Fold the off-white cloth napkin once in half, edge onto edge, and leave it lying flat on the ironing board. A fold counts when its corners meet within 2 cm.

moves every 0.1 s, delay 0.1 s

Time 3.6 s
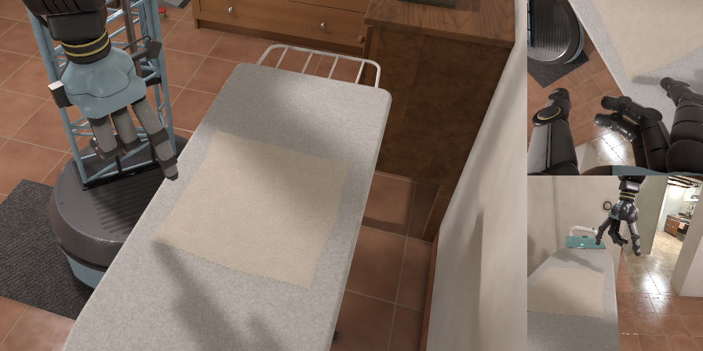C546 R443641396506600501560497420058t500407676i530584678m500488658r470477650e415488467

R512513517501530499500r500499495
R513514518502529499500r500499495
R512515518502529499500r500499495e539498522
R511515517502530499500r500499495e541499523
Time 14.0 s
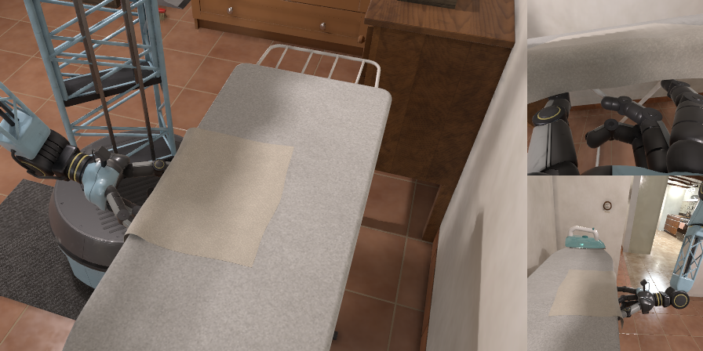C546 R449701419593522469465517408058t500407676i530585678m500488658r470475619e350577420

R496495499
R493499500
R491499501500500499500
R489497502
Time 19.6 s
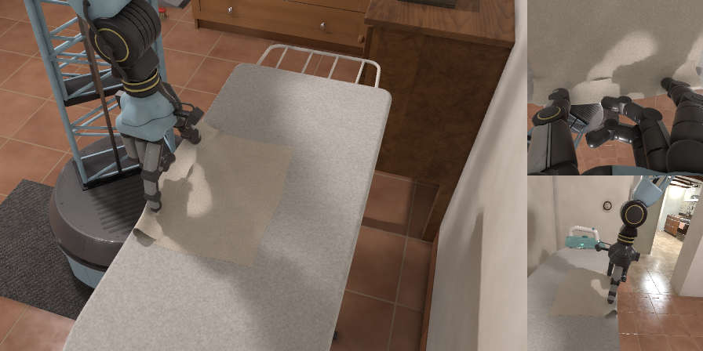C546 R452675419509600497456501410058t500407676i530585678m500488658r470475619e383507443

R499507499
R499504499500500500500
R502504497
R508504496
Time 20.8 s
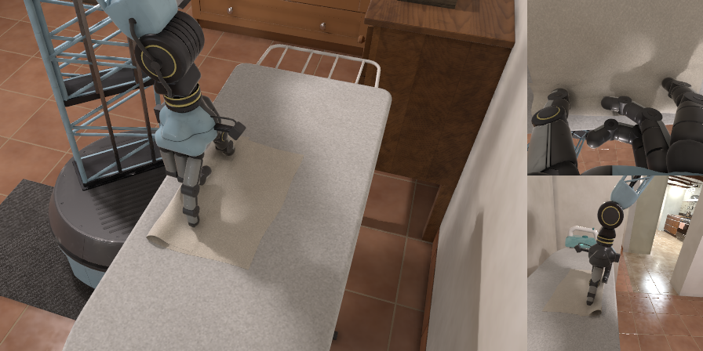C546 R470677413509600497456502410059t500406675i530586677m500488658r470475619e393514437

R526503491
R526503491
R526503491
R526503491
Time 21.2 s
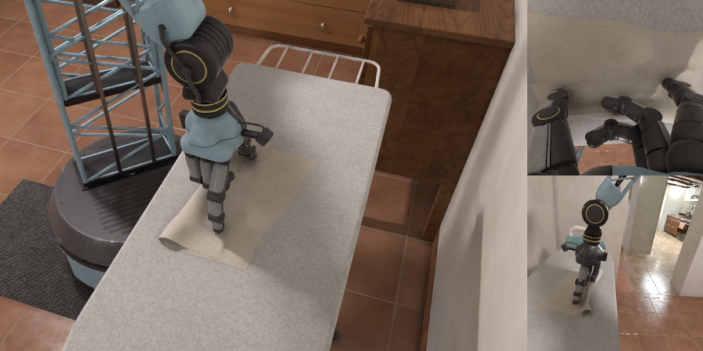C546 R481677410509600497456502410059t500406675i530586677m500488658r470475619e399517435

R525503491
R525503491e543509501
R522503493
R517503494
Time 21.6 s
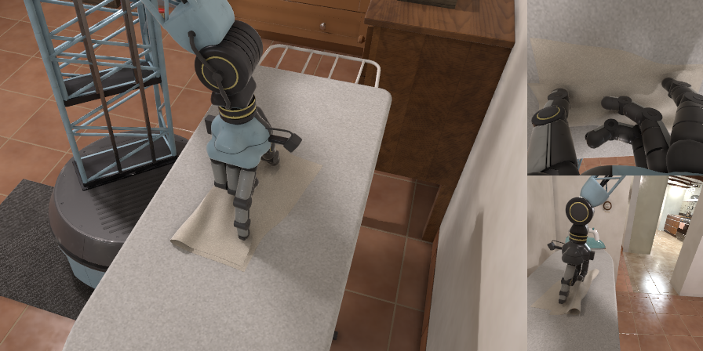C546 R492677406509600497456501410059t500406675i530586677m500488658r470475619e405522433

R510503496
hold
hold
hold
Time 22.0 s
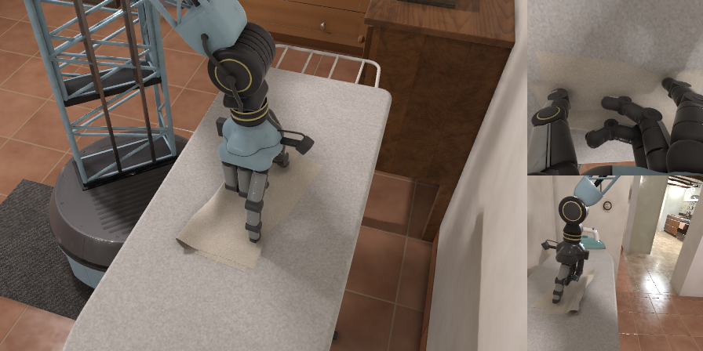C546 R495677405509600497456502410059t500406675i530586677m500488658r470475619e408523432

hold
R500503499500500500500
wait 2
R500503498500501500500
R502503497500503500500
R503503495500506500500
R505503494500508500500
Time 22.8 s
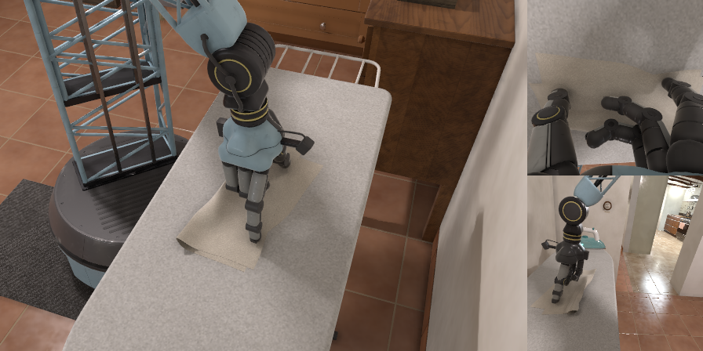C546 R496677405510599497455502411059t500406675i530586677m500488658r470475619e408523432

R506503493501510501500
R506503492501510501500
R505503492500509500500
R504503493500508500500
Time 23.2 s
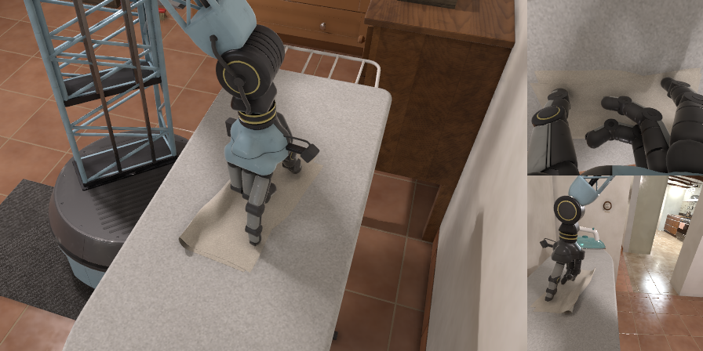C546 R499677402509600496443501418059t500406675i530585678m500488658r470475619e412523433

R502503495501505500500
hold
hold
hold
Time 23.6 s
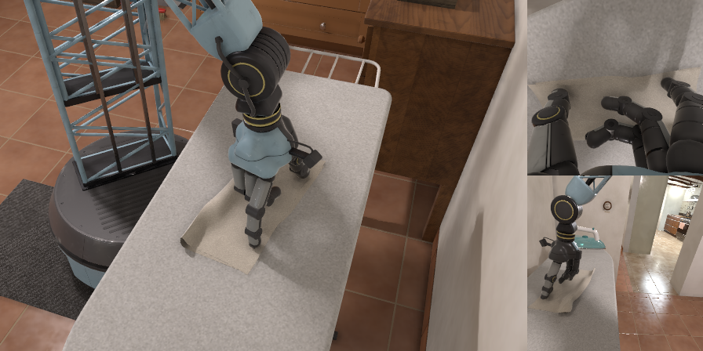C546 R500677401509599495437502422059t500406675i530585678m500488658r470475619e414523433

hold
R498494499e523497507
R497483500e518490510
R493471501499500498500e511479517
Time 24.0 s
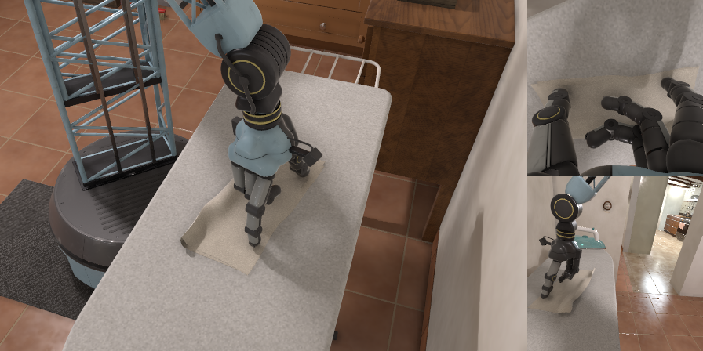C546 R500674401509599495437502422058t500406675i530585678m500488658r470475619e414523433

R487463503498500496500e503470523
R478459506498501495500e496464527
R471461508498501495500e491463529
R468468509498500495500
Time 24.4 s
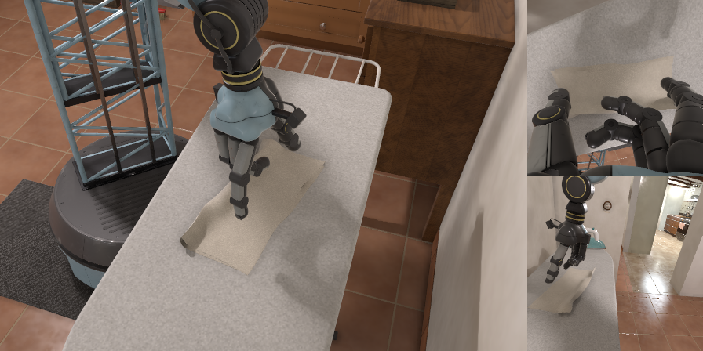C546 R493658403514599491437502422058t500407676i530585678m500488658r470475619e404510441

R471475508498499495500
R482487504
R493497500
hold
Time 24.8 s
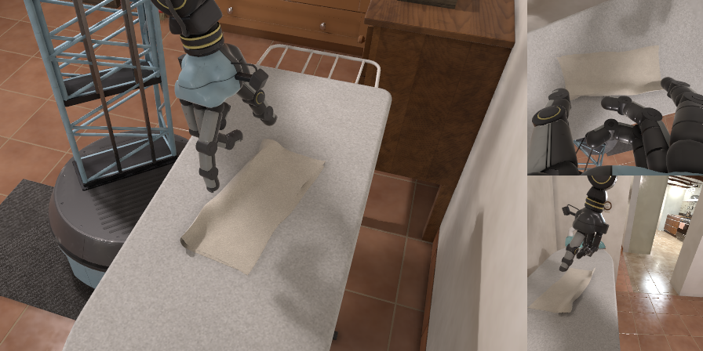C546 R484648406520597488438503422058t500407676i530585678m500488658r470475619e391499450

hold
hold
hold
hold
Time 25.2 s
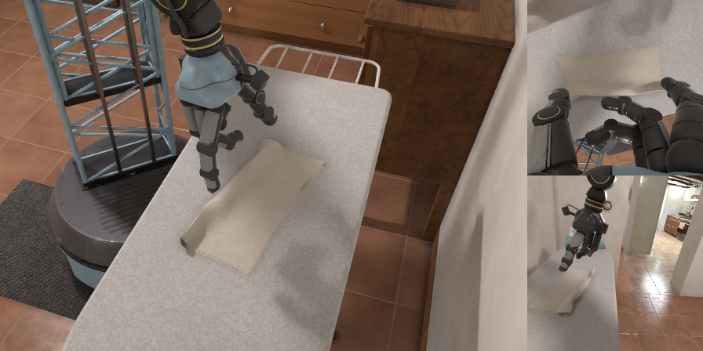C546 R484648406520597488438503422058t500407676i530585678m500488658r470475619e391500450

R497501499
hold
hold
hold
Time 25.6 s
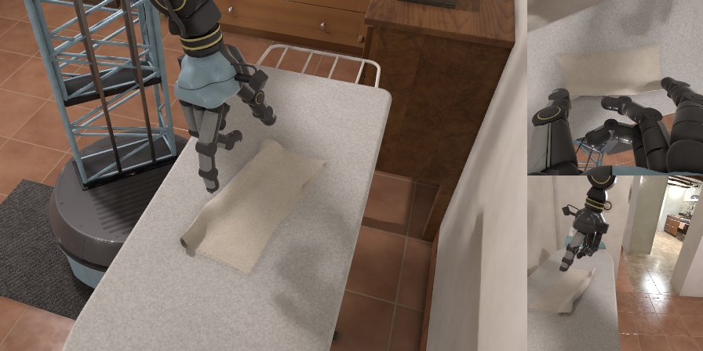C546 R484648406520597488438503422058t500407676i530585678m500488658r470475619e391500450

R493497501t500515501i500485500m500560521r500546551
R486492503t500515500i500488500m500576521r500594559
R482489503t500510499i500494500m500570516r500596549
R483490503t500501499i500506500m500544503r500572515
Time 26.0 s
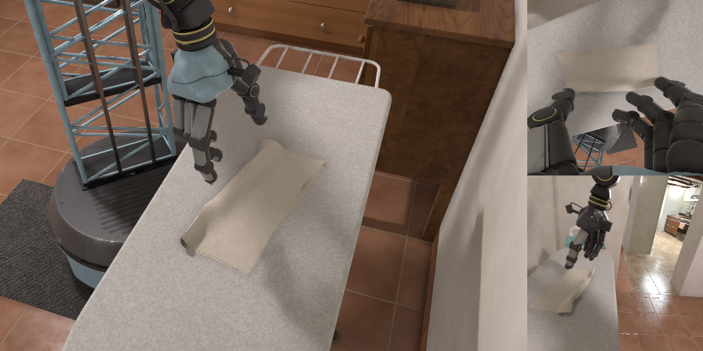C546 R480646407520597488438503422101t500419677i530573678m500543680r470528675e388498452

R487493502t500493499i500510500m500530498r500536499
R491495502t500493500i500509500m500522497
R495498501t500490500i500506501m500517498r500510500
Rt500492500i500506501m500510499r500508500
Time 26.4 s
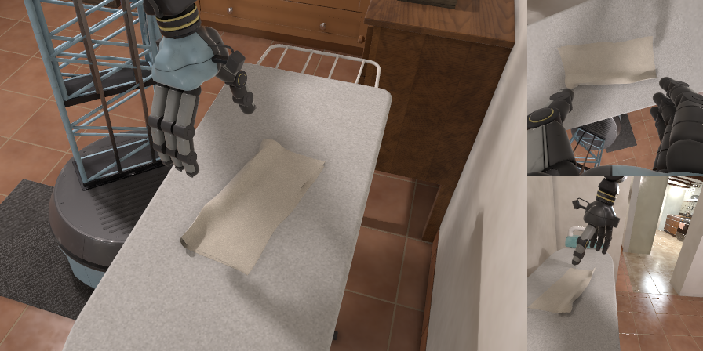C546 R476642409520597488437503422144t500414676i530584678m500582679r470582679e384494456

Rt500495500i500506500m500506499r500507499
Rt500498500m500502500r500504499
R498501499
hold
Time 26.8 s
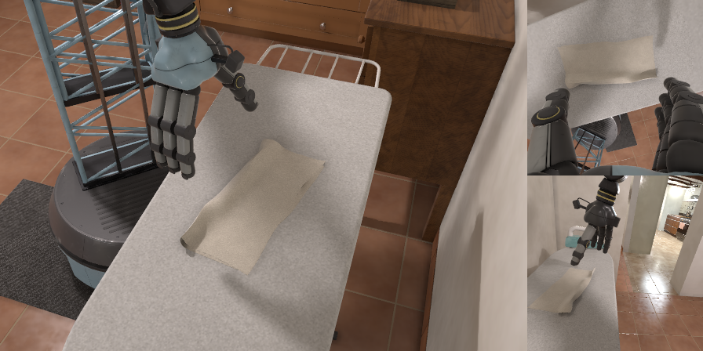C546 R476642409520597488438503422152t500408676i530591678m500590678r470590678e384494456

hold
hold
hold
hold
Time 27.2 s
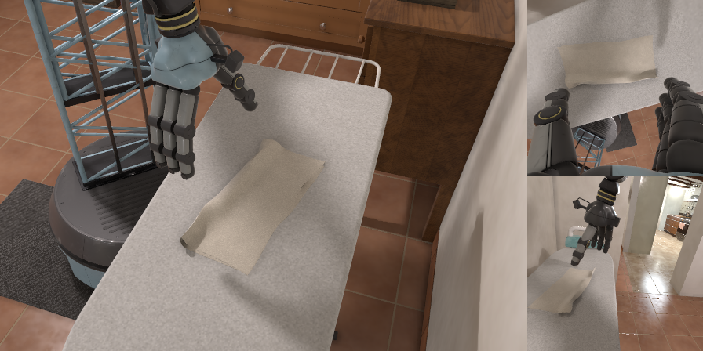C546 R476642409520597488438503422152t500407676i530591678m500591678r470590678e383494456

hold
hold
hold
hold
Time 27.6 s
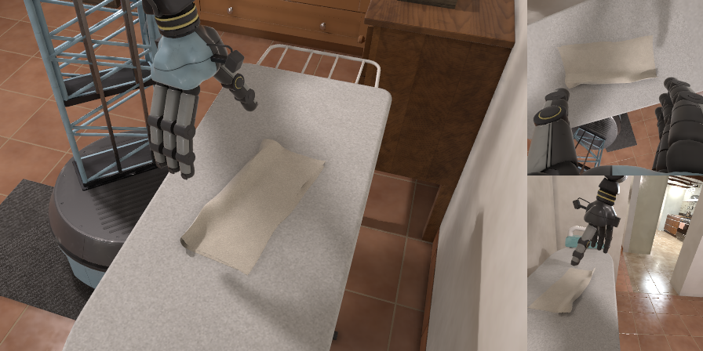C546 R476642409520597488438503422152t500407676i530591678m500591678r470590678e383494456

done
